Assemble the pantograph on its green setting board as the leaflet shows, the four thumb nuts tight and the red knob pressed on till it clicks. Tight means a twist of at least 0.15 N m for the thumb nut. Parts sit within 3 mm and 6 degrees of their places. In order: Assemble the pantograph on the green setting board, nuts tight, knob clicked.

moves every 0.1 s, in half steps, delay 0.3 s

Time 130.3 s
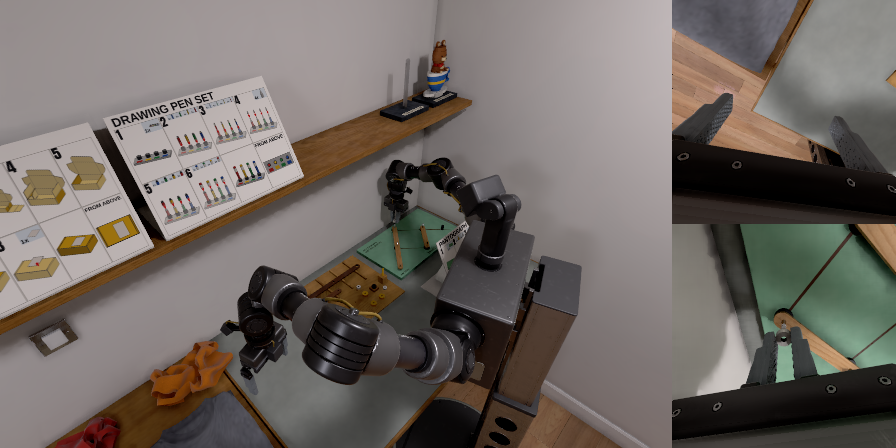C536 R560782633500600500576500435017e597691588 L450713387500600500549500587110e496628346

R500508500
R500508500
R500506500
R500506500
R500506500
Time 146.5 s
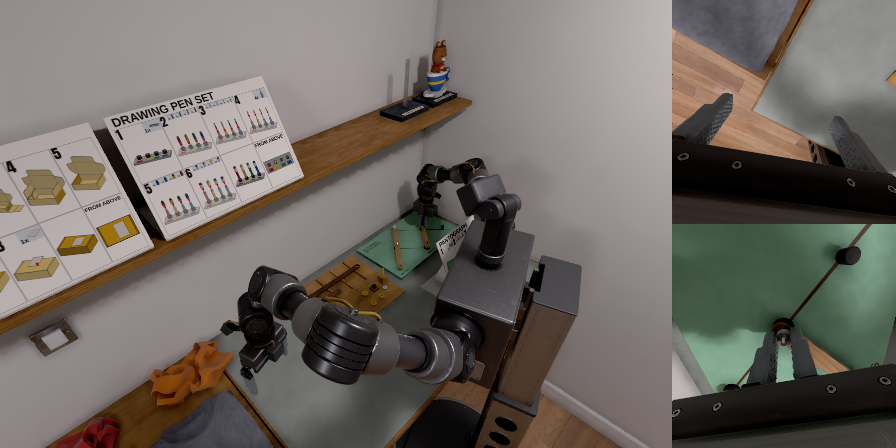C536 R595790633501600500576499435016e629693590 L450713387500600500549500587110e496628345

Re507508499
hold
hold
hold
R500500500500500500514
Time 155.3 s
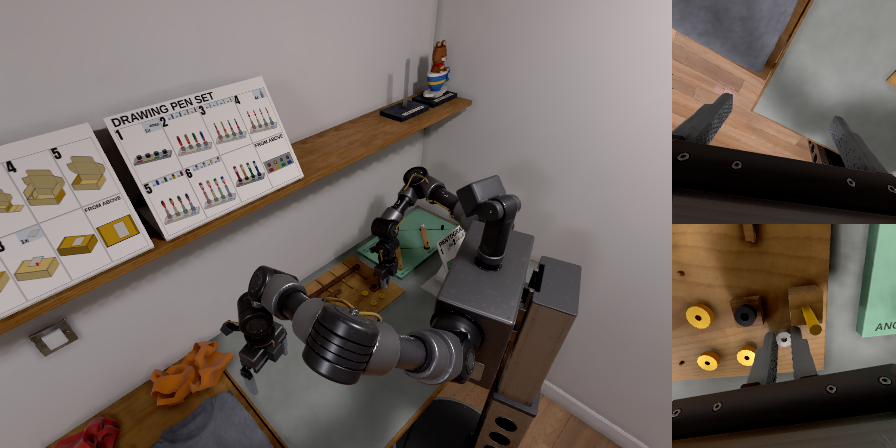C536 R539792537499600500565500576016e572692578 L450713387500600500549500587110e496628346

R517450515501506498500
R524452523500508500500
R536460536500512500500
R546468547500518500500
R556476559500524500500
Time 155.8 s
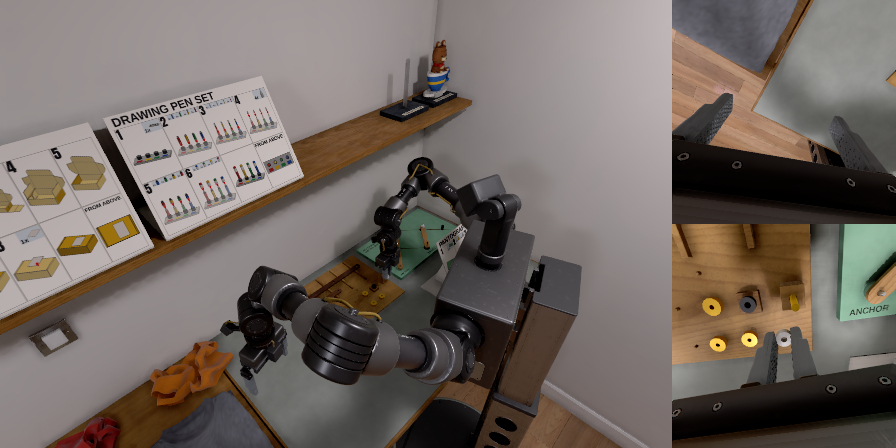C536 R542780540500600501567500574016e577684581 L450713387500600500549500587110e496628346

R563484567498530499500
R567490576499534497500e606496526
R570494580501538498500
R571496582502538501500
R573496583500538500500
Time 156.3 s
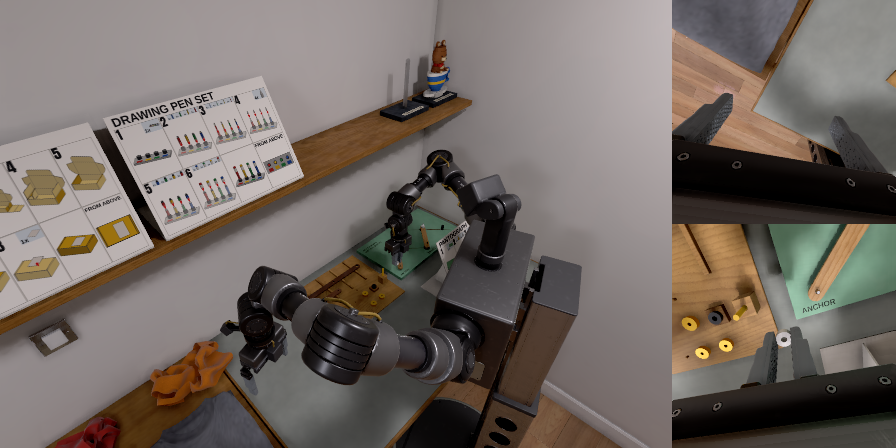C536 R555774554500600500581500558016e599681588 L450713387500600500549500587110e496628346

R575498587501540498500
R573498586501540498500e606512497
R573498583503540499500
R572496580502538501500
R571498578500534500500
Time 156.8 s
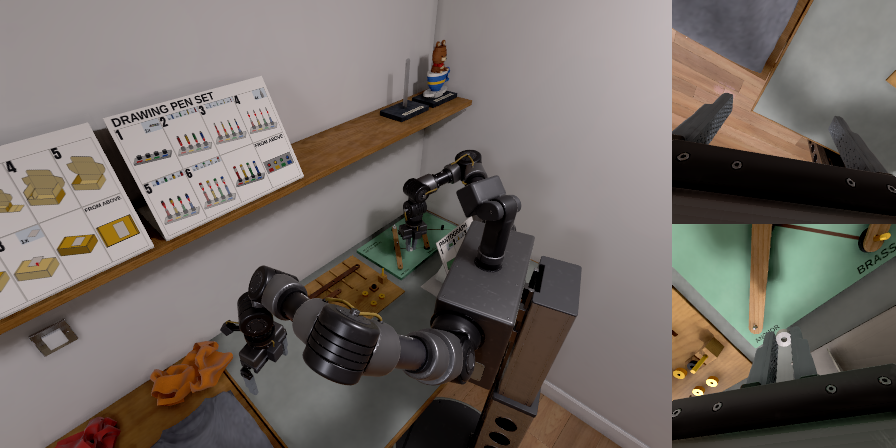C536 R573773575500600500596500529016e627685590 L450713387500600500549500587110e497629346

R567500571500528500500
R556504562501522498500
R545506549503514499500
R531512536
R521516524501502498500
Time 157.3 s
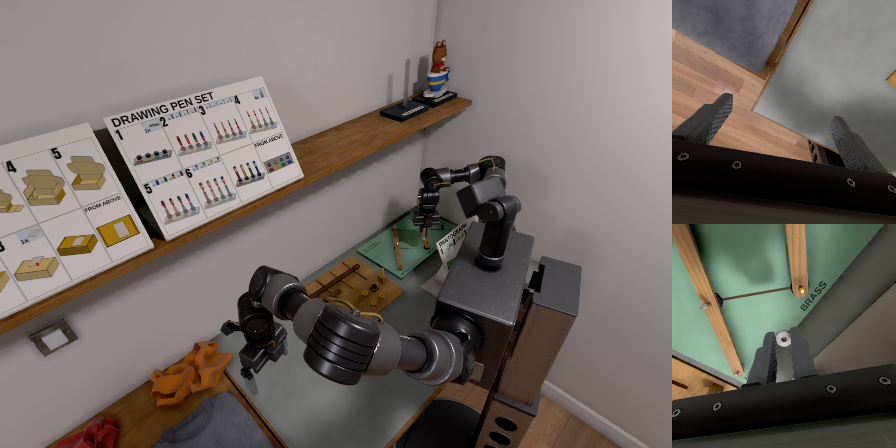C536 R589773593500600500600500502016e647690586 L450713387500600500549500587110e497629346

R512518513
R504516506e500496500
R499512502
R499508502
hold
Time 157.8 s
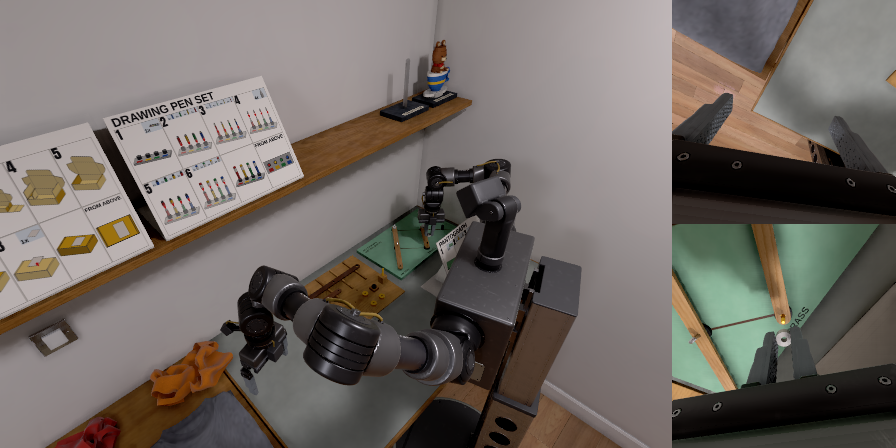C536 R594777598501600500600499499016e650692585 L450713387500600500549500587110e497629346

R501502498
hold
hold
hold
R500500500
R500502500
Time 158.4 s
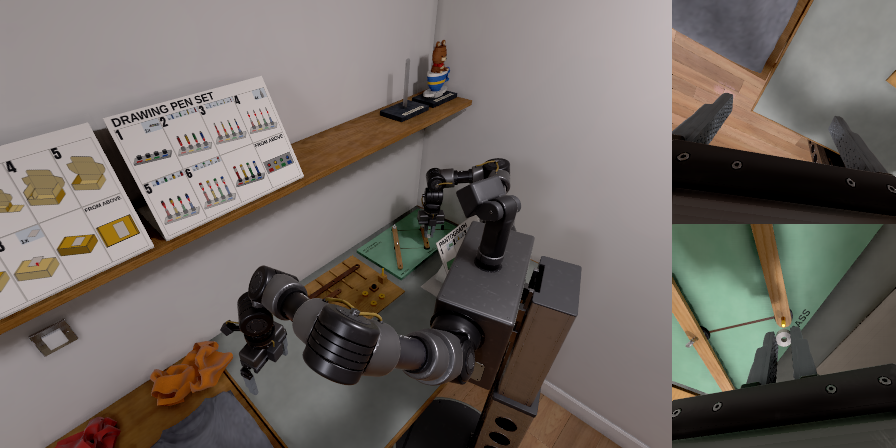C536 R594778598501600500600499499016e649691586 L450713387500600500549500587110e497629346

R500506500
R500508500
R500510500
R500510500
R500512500
R500512500
R500512500
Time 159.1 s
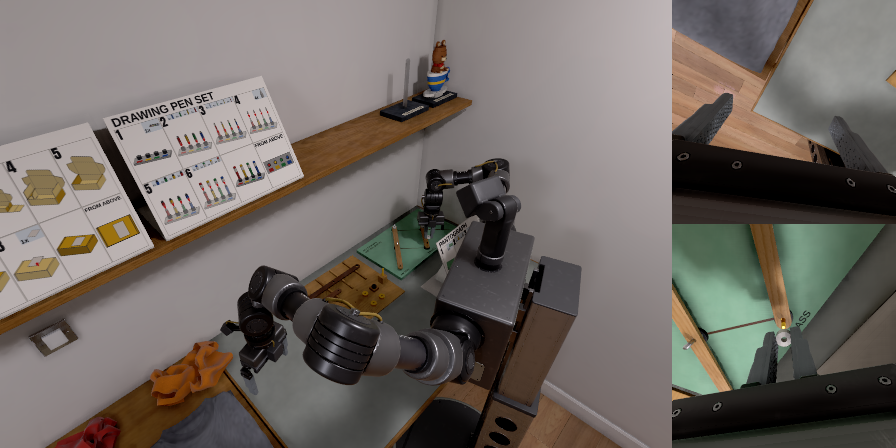C536 R594780598501600500600499499016e649692586 L450713387500600500549500587110e497629346

R500512500501500503500
R500512500
R500510500
R500508500
R500506500
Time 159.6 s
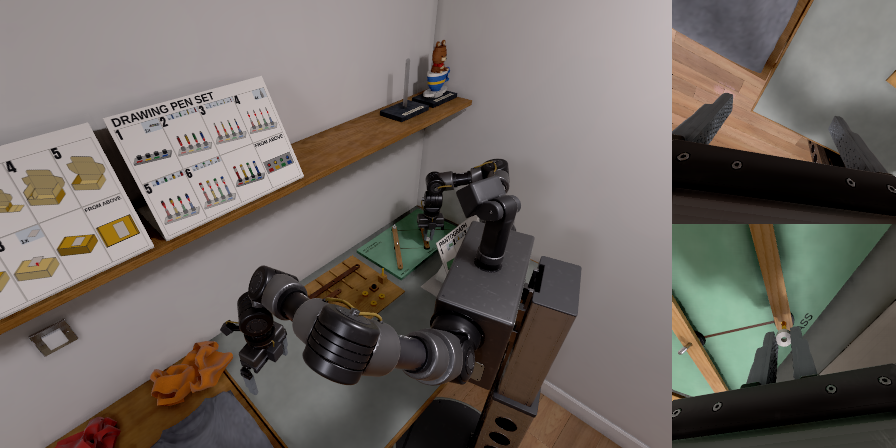C536 R594783598500600501600500499016e649692586 L450713387500600500549500587110e497629346

R500506500
R500506500
R500506500
R500506500
R500506500
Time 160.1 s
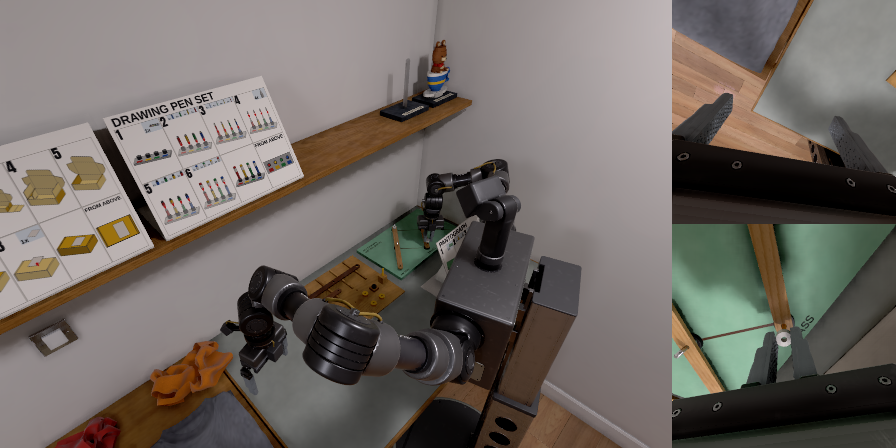C536 R594785598500600501600500499016e648692586 L450713387500600500549500587110e497629346

R500508500
R500510500
R500512500
R498512499
R498512499
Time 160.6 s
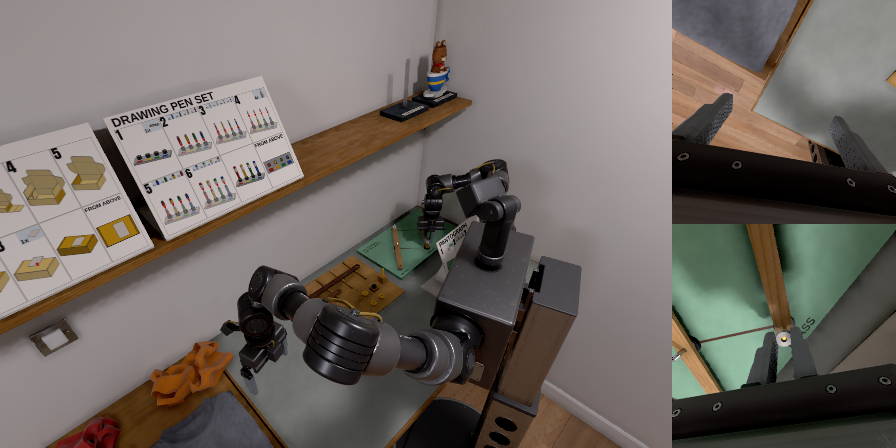C536 R594787599500600501600500499016e648693586 L450713387500600500549500587110e497629346

R500510500
R500510500
R500508500
R500508500
hold
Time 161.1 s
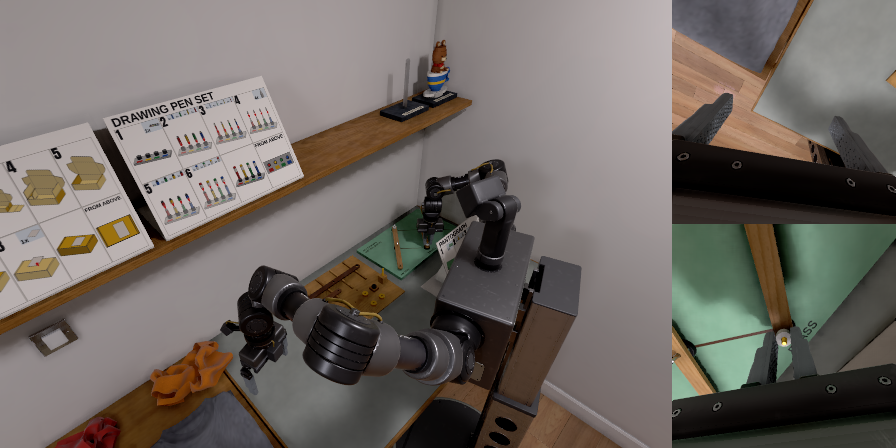C536 R594790598500600501600500499016e647693586 L450713387500600500549500587110e497629346

R501504498
hold
hold
R502502501498500499515
R500502500498500499510
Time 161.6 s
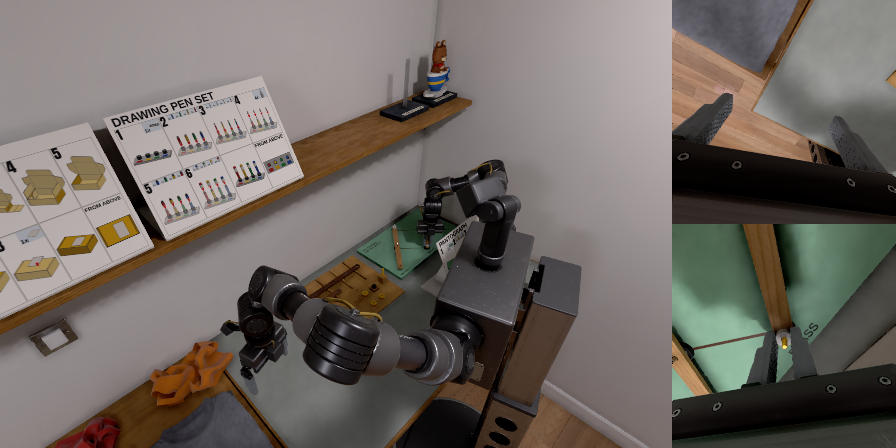C536 R594791598500600501600500499016e647693587 L450713387500600500549500587110e497629346

hold
hold
hold
hold
hold
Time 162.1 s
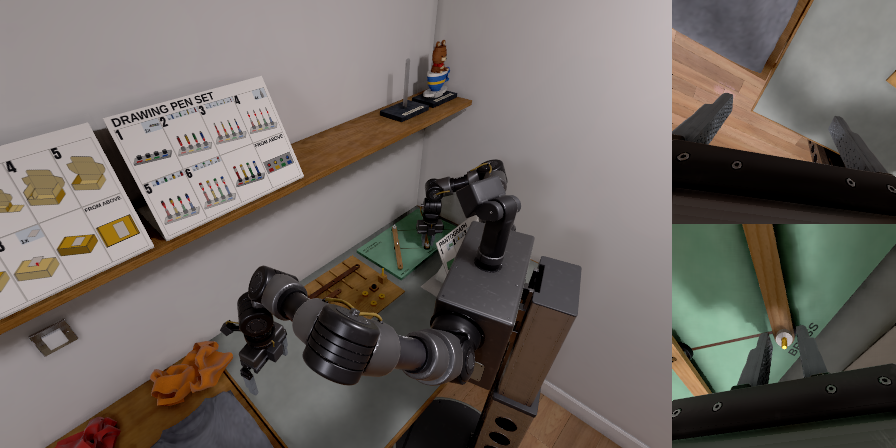C536 R594791598500600500600500499026e646693587 L450713387500600500549500587110e497629346

hold
R500494500
R500488500
R500478500
R496468498
R487460491500498500500
R475456483500494500500
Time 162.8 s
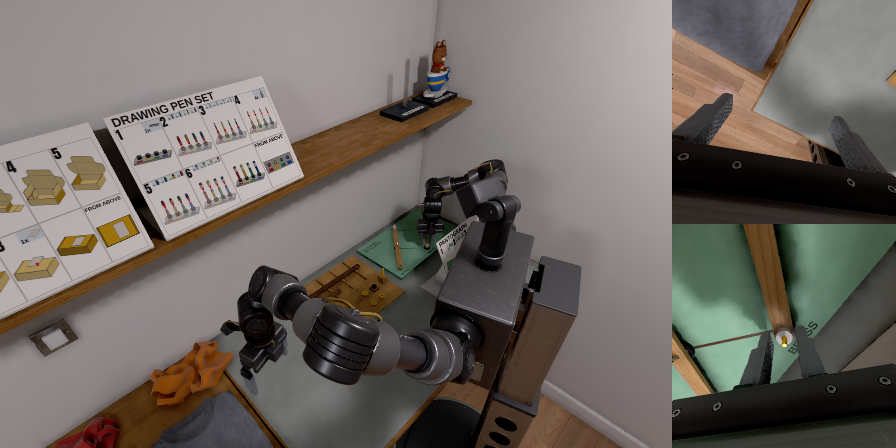C536 R594789598500600500600500499026e647693586 L450713387500600500549500587110e497629346

R457456474500488500500
R442460464500486500500
R428470455500482500500
R417478447500478500500
R410486442500474500500
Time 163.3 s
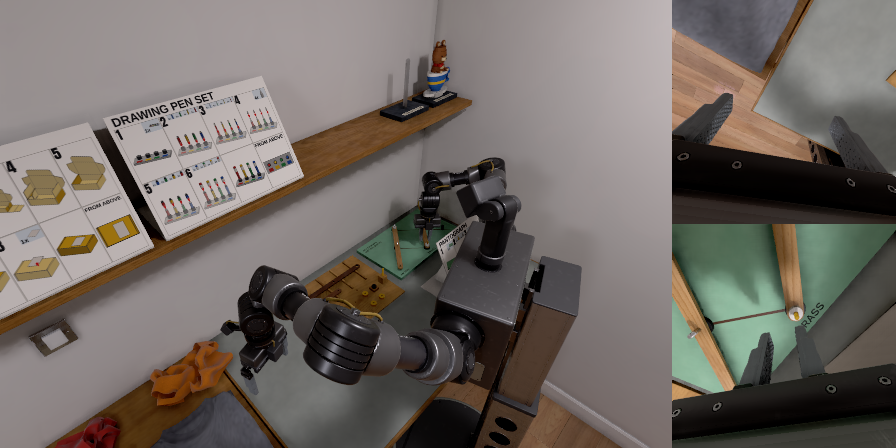C536 R586779594500600500600500505026e643690588 L450713387500600500549500587110e497629346

R408490438500472500500
R406494437500472500500
R404496437500470500500
R403498434498470499500
R403500434498470499500
